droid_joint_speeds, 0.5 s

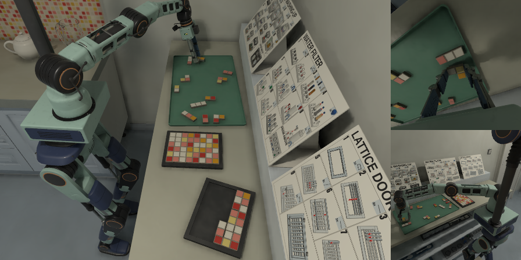R joints -60 80 14 24 -31 73 80, 438 614 43, 29 -5 -96, 18 98 0, 49. Torso joints 404. Base. Camera 515 -697 835, -4 69 -73, 100 7 1

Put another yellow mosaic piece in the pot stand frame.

[0.20, -0.54, -0.04, 0.98, 0.00, -0.33, 0.35, 0.70, -0.002, 0.000, 0.000, 0.000]
